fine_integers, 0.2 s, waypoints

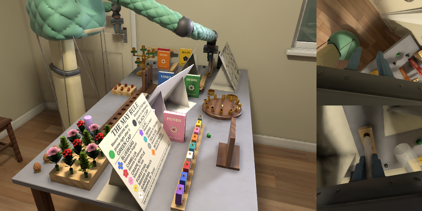R 861 -514 147, 24 14 -96, -50 86 0, 16. L 526 281 292, 0 0 -100, 89 -45 0, 36. Base. Camera -764 -1639 750, 60 64 -47, 73 -68 0
86148,-51441,14695,-7500,27669,1044,1629,52561,28077,29215,26742,16402,24,3579,0,0,0

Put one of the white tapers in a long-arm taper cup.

86186,-51589,21009,-7507,27689,1079,823,52542,28078,29226,26851,16338,40,3579,23,16,2
